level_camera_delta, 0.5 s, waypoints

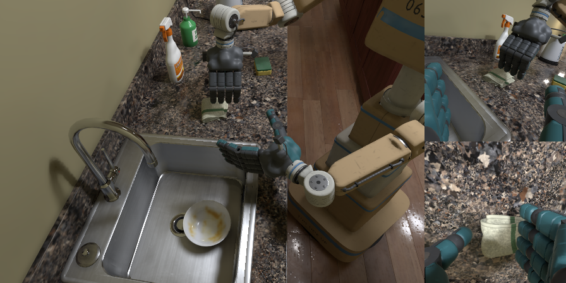R -9 697 832, -5 99 -12, 0 -12 -99, 74, tips 0 -52 181, 43 48 184, 14 48 184, -14 48 184, -43 48 184. L 65 659 568, -57 11 81, 78 -23 58, 156, tips 0 97 180, 43 -93 183, 14 -93 183, -14 -93 183, -43 -93 183. Camera 1650, -6 77 64, 100 8 0

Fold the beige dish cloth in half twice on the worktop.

R459513515495501496475t500514500i500488500m500488500r500488500l500488500 L500500500500500500500
